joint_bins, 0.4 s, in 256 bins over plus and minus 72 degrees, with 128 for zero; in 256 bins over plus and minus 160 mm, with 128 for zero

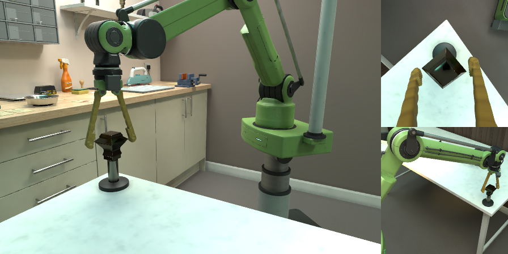R joints -29 43 114 -1 89 -79, 800 419 126, 0 0 -100, -95 -31 0, 96. Torso joints 182. Camera 791 1127 332, -27 -93 -24, -96 27 1

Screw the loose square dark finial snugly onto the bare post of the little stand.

128 128 128 128 128 87 144 128
